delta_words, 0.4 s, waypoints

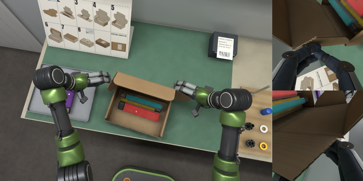R 167 800 224, -79 42 44, -37 -91 21, 0, tips 0 -3 144, 12 3 146, -12 4 145. L -109 799 258, 87 43 25, -41 91 -12, 0, tips 0 2 144, 12 -2 146, -12 -4 145. Base. Camera 1760, 1 97 26, 100 -1 0

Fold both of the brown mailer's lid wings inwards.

R left 6 up 1 away 1t500504498i500496498m500497499 L right 1 near 1t500488493i500511495m500508496
